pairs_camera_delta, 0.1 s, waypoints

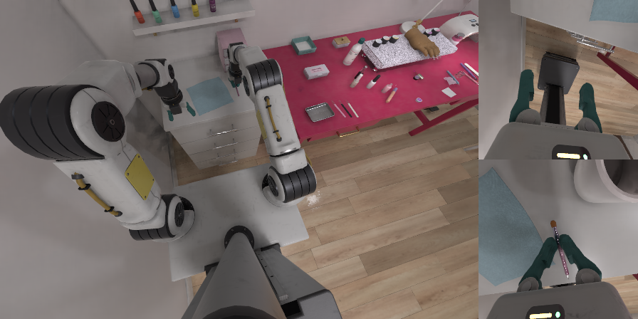R -18 -389 823, -5 18 98, 97 -24 9, 4. L -226 -176 629, 0 36 93, 96 -25 10, 72. Camera 675, 0 -36 -93

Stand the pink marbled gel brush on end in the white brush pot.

R: position x=+1 y=-5 z=-14 rotation rx=+3.7 ry=-1.0 rz=+0.4 grip=-4 | L: position x=+0 y=+0 z=+0 rotation rx=+0.1 ry=+0.0 rz=+0.0
